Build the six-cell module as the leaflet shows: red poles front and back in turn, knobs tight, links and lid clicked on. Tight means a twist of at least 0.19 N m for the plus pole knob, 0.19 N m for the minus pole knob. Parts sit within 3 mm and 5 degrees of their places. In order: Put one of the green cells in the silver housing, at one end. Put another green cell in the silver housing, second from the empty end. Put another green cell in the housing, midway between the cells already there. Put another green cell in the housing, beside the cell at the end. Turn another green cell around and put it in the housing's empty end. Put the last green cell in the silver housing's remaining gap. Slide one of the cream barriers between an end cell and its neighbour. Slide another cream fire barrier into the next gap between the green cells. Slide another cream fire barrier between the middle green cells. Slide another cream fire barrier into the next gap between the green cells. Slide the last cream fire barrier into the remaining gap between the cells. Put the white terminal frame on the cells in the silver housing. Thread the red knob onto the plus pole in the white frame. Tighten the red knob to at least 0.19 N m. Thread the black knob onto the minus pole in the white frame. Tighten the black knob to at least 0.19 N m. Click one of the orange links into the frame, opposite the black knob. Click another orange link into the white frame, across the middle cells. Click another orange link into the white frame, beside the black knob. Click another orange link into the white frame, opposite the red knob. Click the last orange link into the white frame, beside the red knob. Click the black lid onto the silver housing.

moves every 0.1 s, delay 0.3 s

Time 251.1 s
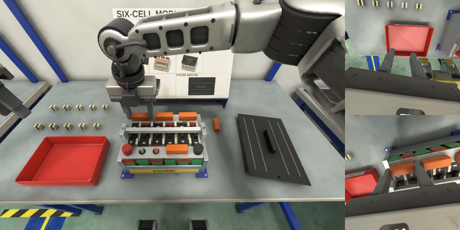C549 R476578314500600500600500502053e547513302 L415554296500600501599500484036e372521242 E500549

hold
hold
hold
R500500500
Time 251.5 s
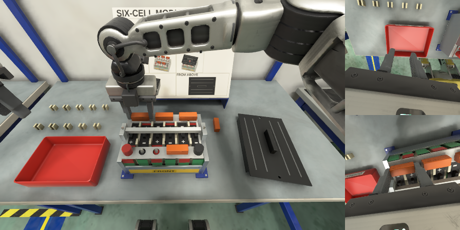C549 R476578314500600500600500502053e547513302 L415554296500600501599500484036e372520241 E500549

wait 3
R500500500500500500510
R500500500500500500508
R500499500
R500492500
R501483500
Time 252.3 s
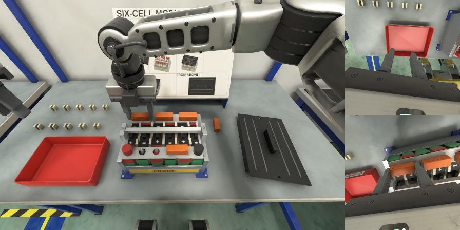C549 R476578314500600500600500502062e547513302 L415554296500600501599500484036e372520242 E500549

R508476502
R518473503500501500500
R532480506500502500500
R546492508500502500477
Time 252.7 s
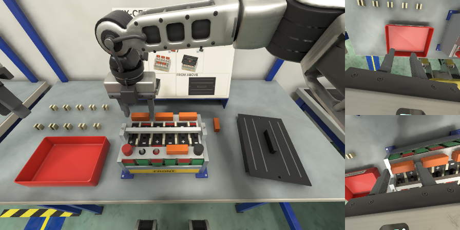C549 R477573314500600500600500502061e549510301 L415554296500600501599500484036e372520242 E500549

R553502509499503500500
R553508510499503499500
R552511510500503499500
R553511510500503499500e544504488
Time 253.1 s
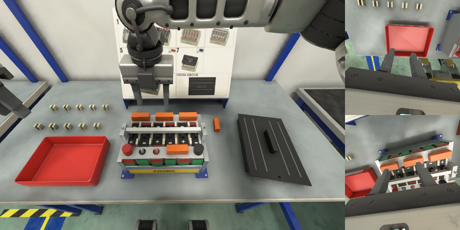C549 R493566317499600500600501499044e566508301 L415554296500600501599500484036e372520241 E500549

R553513509500503500500e542505485
R551516509500503500500
R549521509500503499500
R546526508500503499500
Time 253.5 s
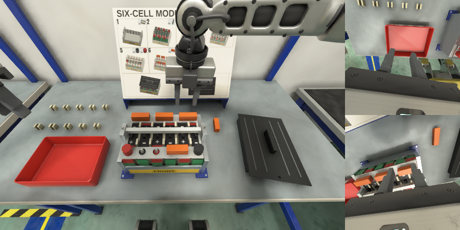C549 R516571322500600500600500494038e586510295 L415554296500600501599500484036e372521241 E500549

R536530506
R525532505500501500500
R514527503
R506520501
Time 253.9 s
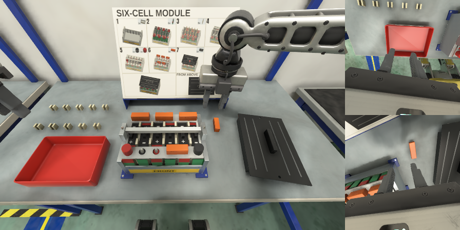C549 R535579325500600500600500490038e598515290 L415554296500600501599500484036e372520242 E500549

R502511500
R500504500
hold
hold
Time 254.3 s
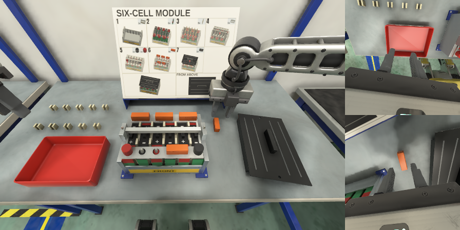C549 R543591326500600500599500489038e602521288 L415554296500600501599500484036e372520242 E500549

R499509500
R499519500e497506503
R500522499e495506504
R500520500
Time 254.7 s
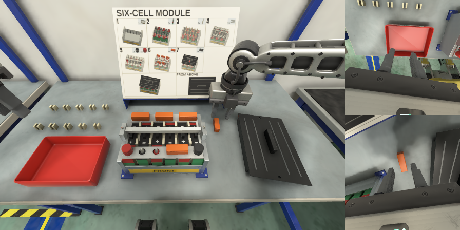C549 R542593326500600500599500489038e602522288 L415554296500600501599500484036e372520242 E500549

R500514500
R500507500
R500504500
R500503500
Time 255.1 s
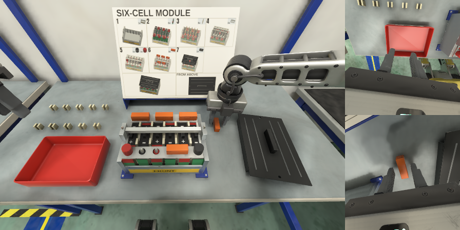C549 R542601326500600500599500489038e601525289 L415554296500600501599500484036e372520242 E500549

R500502500
hold
hold
R500500500500500500462
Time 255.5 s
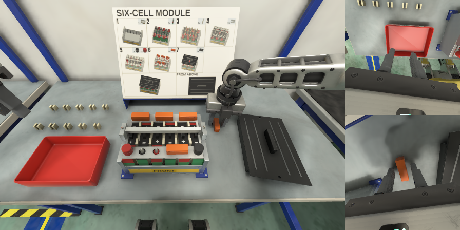C549 R542603326500600500599500489038e601526289 L415554296500600501599500484036e372520242 E500549

hold
hold
hold
R500495500
R500488500
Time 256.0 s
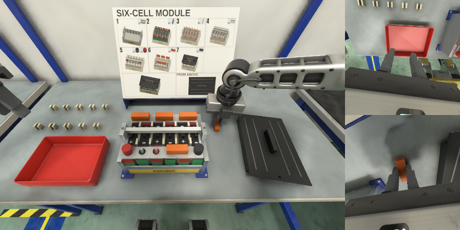C549 R542603326500600500599500489017e601526289 L415554296500600501599500484036e372520242 E500549

R500481500
R499477499500501500500
R497471498499505500500
R494466496499510500500
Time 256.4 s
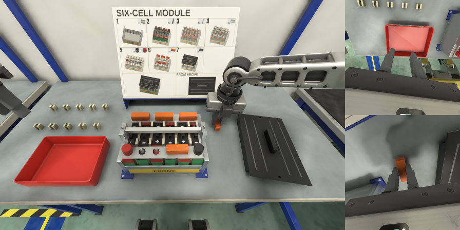C549 R542600326500600500599500489017e601524289 L415554296500600501599500484036e372520242 E500549

R489464493500515500500
R485466490500517500500
R482470488500518500500
R481475487500518500500e489483504
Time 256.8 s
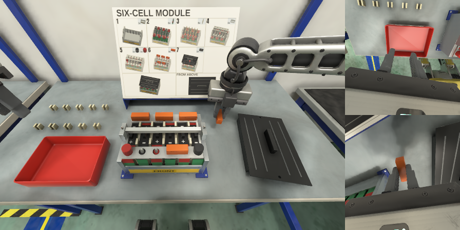C549 R541588325500600500598500481017e602519288 L415554296500600501599500484036e372520242 E500549

R480479486499518500500
R479481486499518500500
R478484485500518500500
R478485485500518500500
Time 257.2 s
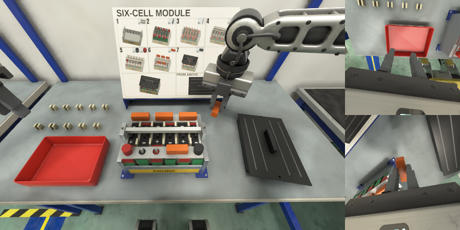C549 R534575320500600500590500456017e599512289 L415554296500600501599500484036e372520242 E500549

R478487485500518500500
R477488485500518500500
R476490484500518500500
R476492483500518500500
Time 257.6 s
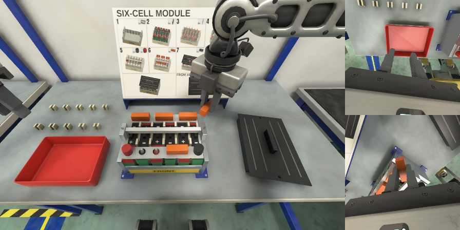C549 R523566313500600500572500430017e591505292 L415554296500600501599500484036e372520242 E500549

R475495483500517501500e480486503
R474497483500517501500e478487503
R474499482500518500500
R472501481500518500500
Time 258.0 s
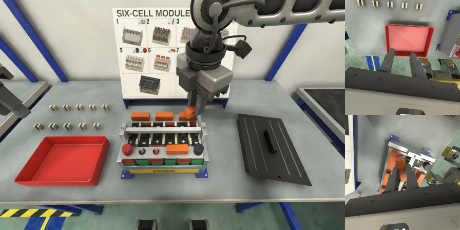C549 R512562305500600500550500413017e582500294 L415554296500600501599500484036e372520242 E500549

R470504479500518500500
R469507478500518500500
R470510479500516501500
R472512482500513501500
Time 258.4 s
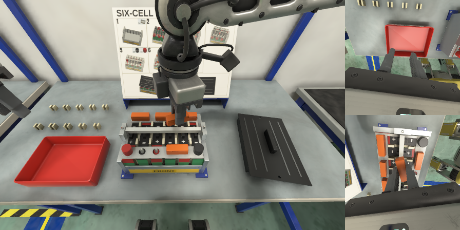C549 R500562297500600500525500403017e569496296 L415554296500600501599500484036e372520242 E500549

R479514486500508500500
R488514492
R495510497
R499504499
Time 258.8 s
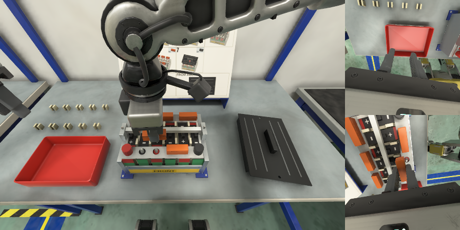C549 R488567288500600500503500400017e556495297 L415554296500600501599500484036e372520242 E500549

hold
R500500500
hold
R500502500
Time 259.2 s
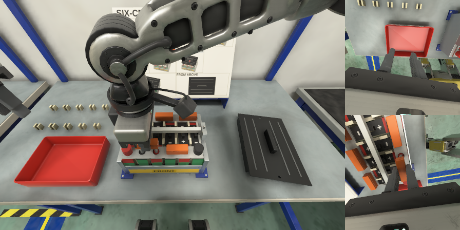C549 R485571287500600500502500400017e554496297 L415554296500600501599500484036e372520242 E500549

R500506500
R501508500
R500508500
R500507500
R500506500
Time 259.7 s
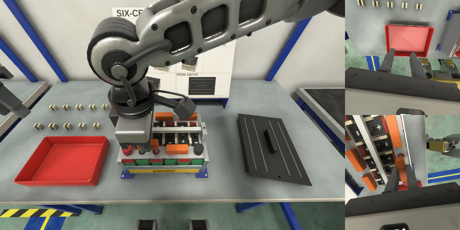C549 R486572287501600500502500400017e554498298 L415554296500600501599500484036e372520242 E500549

R500505500
R500505500
R499506500500500501500
R499505500
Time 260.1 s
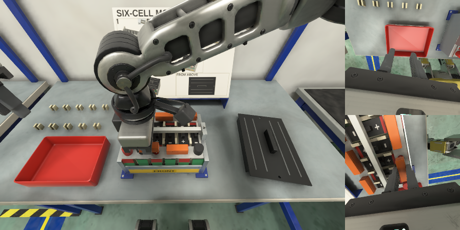C549 R486575287501600500502500400017e553499298 L415554296500600501599500484036e372520242 E500549

R499505500
R499505500
R499508500
R499510500e497500500
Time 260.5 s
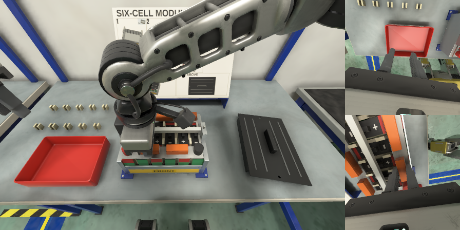C549 R486577287500600500502500400017e553500299 L415554296500600501599500484036e372520242 E500549

Re499502501
R499510501
R499506501
R499500501
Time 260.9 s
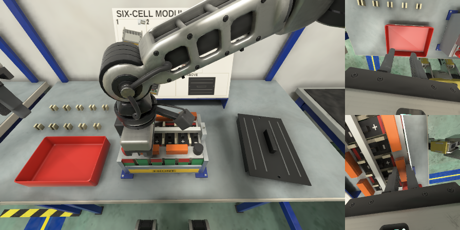C549 R486578287500600500502500400017e552499299 L415554296500600501599500484036e372521242 E500549

R499497500
R499496500
hold
hold
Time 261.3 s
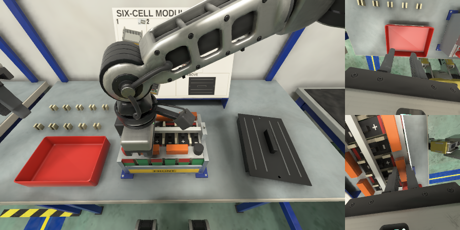C549 R486578287500600500502500400017e553499298 L415554296500600501599500484036e372520241 E500549

hold
R500500500
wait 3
R500500500500500500513
hold
hold
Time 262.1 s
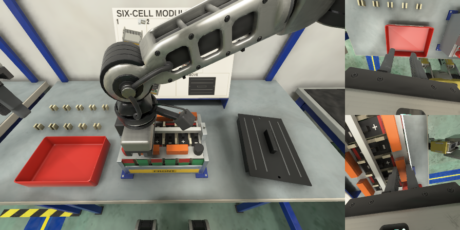C549 R486578287500600500502500400017e553499298 L415554296500600501599500484036e372520242 E500549

hold
R500497500
R500488500
R503478501500499500500
R510472502500496500500
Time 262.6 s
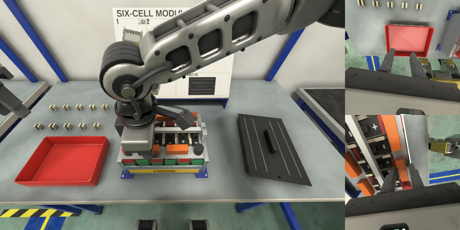C549 R486578287500600500502500400030e553499298 L415554296500600501599500484036e372520242 E500549

R521473504500491500500
R536481506499486500500
R546490508499483500510
R546497509500482500500
